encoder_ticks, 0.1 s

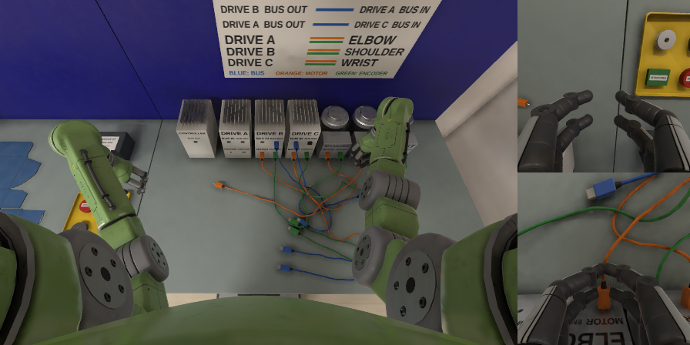R joints 23 21 35 33 141 114 30, 547 -397 893, -7 1 -100, 1 100 1, 0, tips 19 -4 146, 18 6 147, -18 13 145, -18 -13 145. L joints 33 -32 84 56 52 -136 -72, 393 398 995, 2 0 -100, 0 100 0, 28, tips 19 22 147, 18 -22 147, -18 -22 147, -18 23 147. Torso joints 817. Base. Head 0 62. Camera 95 0 1645, 47 0 -88, 0 -100 0
2304,2290,2448,2422,3652,3349,2389,0,19,-4,146,18,6,147,-18,13,145,-18,-13,145,2424,1682,3007,2685,2638,496,1232,28,19,22,147,18,-22,147,-18,-22,147,-18,23,147,817,0,0,2048,2049,2752

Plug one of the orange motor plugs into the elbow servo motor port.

2301,2321,2424,2407,3660,3333,2400,0,19,27,124,18,-37,111,-18,-29,116,-18,29,116,2422,1686,3005,2681,2637,497,1234,29,19,22,147,18,-21,147,-18,-23,147,-18,23,147,817,0,0,2048,2050,2752
